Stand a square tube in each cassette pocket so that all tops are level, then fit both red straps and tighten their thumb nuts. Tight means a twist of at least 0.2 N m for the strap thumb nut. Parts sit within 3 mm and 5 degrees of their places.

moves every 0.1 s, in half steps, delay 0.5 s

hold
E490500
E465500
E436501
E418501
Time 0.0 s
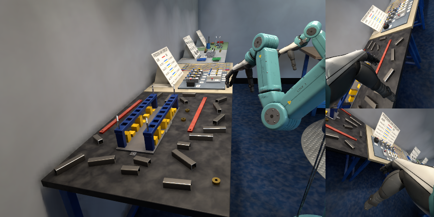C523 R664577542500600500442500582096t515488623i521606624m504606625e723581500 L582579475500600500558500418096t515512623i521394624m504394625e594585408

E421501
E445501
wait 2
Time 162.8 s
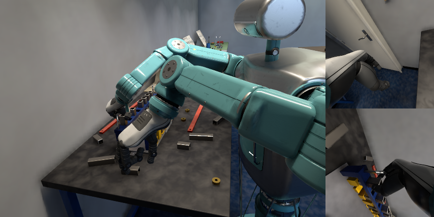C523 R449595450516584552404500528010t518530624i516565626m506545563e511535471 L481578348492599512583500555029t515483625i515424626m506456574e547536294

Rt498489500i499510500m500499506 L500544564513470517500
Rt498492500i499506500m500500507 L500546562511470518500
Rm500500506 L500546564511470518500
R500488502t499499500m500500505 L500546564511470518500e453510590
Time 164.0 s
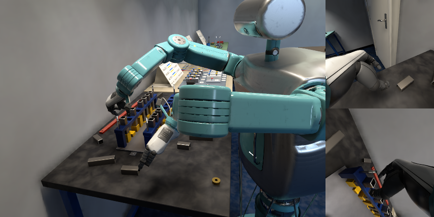C523 R450588450513588546404500528028t515517624i515576625m506544574e512531476 L478605388447583518532500595029t515483625i515424626m506456574e517541335

R561484582474502507500
R563498584474502507500
R563506584476502507500
R555512574478502505500
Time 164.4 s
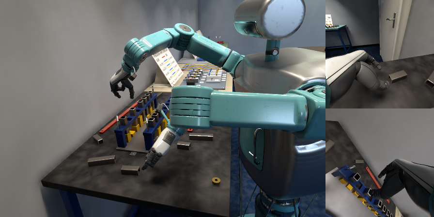C523 R455571458509595530404500529028t515517624i515576625m506544574e519521491 L478613396437577511517500599029t515483625i515424626m506456574e513547353

R544518560482502503500
R529518537488502502500
R513510517
hold
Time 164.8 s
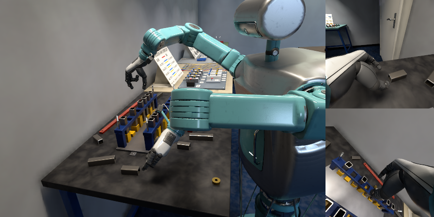C523 R468568474503599511404499530028t515517624i515576625m506544574e532522517 L478613396436576511516500599029t515483625i515424626m506456574e513549353

hold
hold
L490504502
L478508503
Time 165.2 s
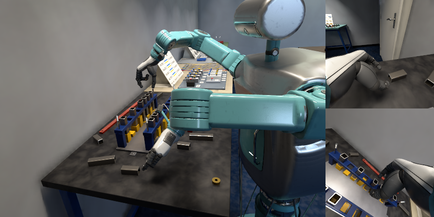C523 R476571484500600500405500530028t515517624i515576625m506544574e545531534 L478613396436576511517500599029t515483625i515424626m506456574e513549353

L470514505
L466520505t499497500i500502500
L466526505t500495499i501505499m500500499
L470530505t500498500i500503500m500501500
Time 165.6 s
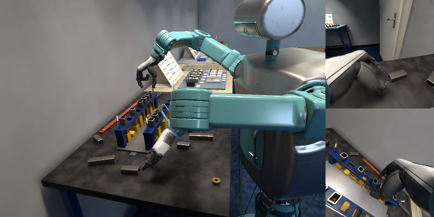C523 R476571485500600500405500531028t515517624i515576625m506544574e546531534 L477613396436576511516500599029t515483625i515424626m506456574e513548353

L480528503t500497500i500503500m500501500
L488524502t501489498i501510498m500500498
L494514502t500499500i500502500m500499500
Lt500492499i500508499m500499499
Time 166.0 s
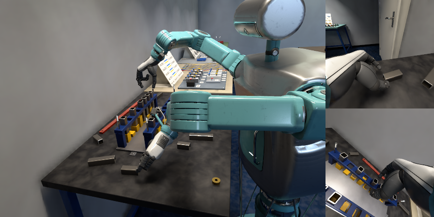C523 R476571485500600500405500531028t515517624i515576625m506544574e546531534 L471617397437577510516500599027t515482625i515425626m506456574e513550355

Lt499504501i499496501m500500501
Lt500501501i500500501m500500501
Lt500498501i500498501
Lt500495500i500499500
